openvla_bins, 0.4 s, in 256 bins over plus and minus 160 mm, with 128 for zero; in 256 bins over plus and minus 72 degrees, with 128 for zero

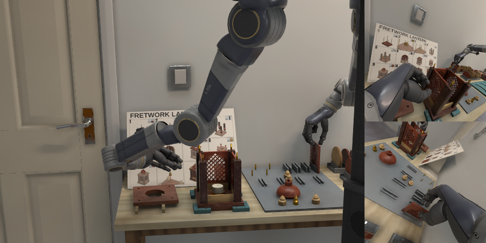R 527 80 1740, 3 98 21, -100 4 -5, 19, tips 15 30 125, 24 64 126, 6 64 126, -10 40 66, -21 39 59. L -15 136 1430, 87 43 23, 3 42 -91, 11, tips 15 -34 124, 21 -60 126, 4 -60 125, -12 -60 122, -28 -62 109. Base. Camera 581, -3 -98 -21

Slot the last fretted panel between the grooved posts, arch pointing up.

128 135 129 128 128 128 49 128 128 128 128 128 128 128 128 128 128 128 128 128 128 128 128 128 128 128 128 128 28 128 128 128 128 128 128 128 128 128 128 128 128 128 128 128 128 128 128
